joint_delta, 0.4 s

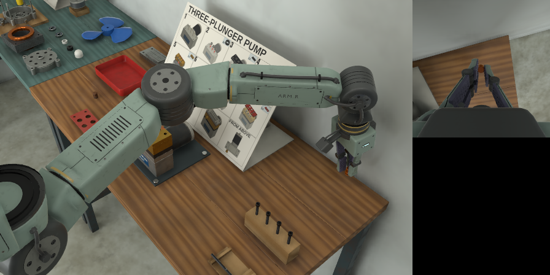R joints -21 104 97 62 -99 -80 -30, 913 -121 88, 20 -3 -98, -19 -98 -1, 12. Torso joints 618. Base. Camera 258 -492 826, 41 60 -69, 82 -57 -1

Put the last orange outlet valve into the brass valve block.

R318526444698469496577496 B500500500
